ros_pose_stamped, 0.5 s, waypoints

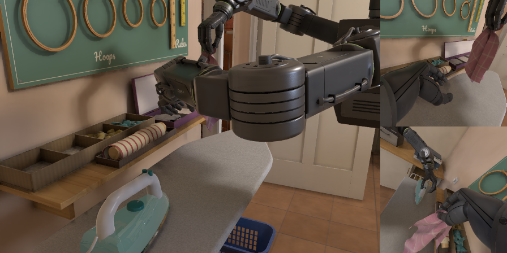R 489 -3 1285, -5 11 -99, 35 93 9, 0, tips 13 36 103, 18 46 105, 3 41 105, -11 38 102, -23 41 91. L 471 186 1153, -12 -71 -70, -97 25 -8, 27, tips 12 -20 104, 18 -60 105, 4 -60 105, -11 -60 102, -23 -61 92. Base. Camera 37 911 1366, 48 -82 -30, -87 -50 0
right_pose: {position: {x: 0.4894, y: -0.0029, z: 1.2854}, orientation: {x: -0.177, y: -0.982, z: -0.052, w: 0.033}}
right_gripper: {position: 0.0000}
right_thumb: {thumb_x: 0.0133, thumb_y: 0.0364, thumb_z: 0.1030}
right_index: {index_x: 0.0179, index_y: 0.0460, index_z: 0.1050}
right_middle: {middle_x: 0.0031, middle_y: 0.0409, middle_z: 0.1049}
right_ring: {ring_x: -0.0110, ring_y: 0.0382, ring_z: 0.1017}
right_little: {little_x: -0.0230, little_y: 0.0405, little_z: 0.0913}
left_pose: {position: {x: 0.4710, y: 0.1857, z: 1.1528}, orientation: {x: 0.553, y: -0.737, z: 0.268, w: 0.283}}
left_gripper: {position: 0.0274}
left_thumb: {thumb_x: 0.0124, thumb_y: -0.0196, thumb_z: 0.1043}
left_index: {index_x: 0.0177, index_y: -0.0595, index_z: 0.1054}
left_middle: {middle_x: 0.0037, middle_y: -0.0597, middle_z: 0.1053}
left_ring: {ring_x: -0.0107, ring_y: -0.0601, ring_z: 0.1024}
left_little: {little_x: -0.0233, little_y: -0.0615, little_z: 0.0921}
base: {forward: 0.0000, left: 0.0000, turn_left: 0.000}

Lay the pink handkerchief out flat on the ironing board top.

right_pose: {position: {x: 0.4894, y: -0.0030, z: 1.2855}, orientation: {x: -0.177, y: -0.982, z: -0.052, w: 0.033}}
right_thumb: {thumb_x: 0.0151, thumb_y: 0.0505, thumb_z: 0.0970}
right_index: {index_x: 0.0171, index_y: 0.0371, index_z: 0.1008}
right_middle: {middle_x: 0.0038, middle_y: 0.0355, middle_z: 0.1019}
right_ring: {ring_x: -0.0110, ring_y: 0.0390, ring_z: 0.1016}
right_little: {little_x: -0.0235, little_y: 0.0403, little_z: 0.0914}
left_pose: {position: {x: 0.4456, y: 0.1386, z: 1.1534}, orientation: {x: 0.477, y: -0.870, z: 0.071, w: 0.104}}
left_gripper: {position: 0.0282}
left_thumb: {thumb_x: 0.0122, thumb_y: -0.0198, thumb_z: 0.1043}
left_index: {index_x: 0.0177, index_y: -0.0598, index_z: 0.1054}
left_ring: {ring_x: -0.0107, ring_y: -0.0600, ring_z: 0.1025}
left_little: {little_x: -0.0232, little_y: -0.0613, little_z: 0.0921}
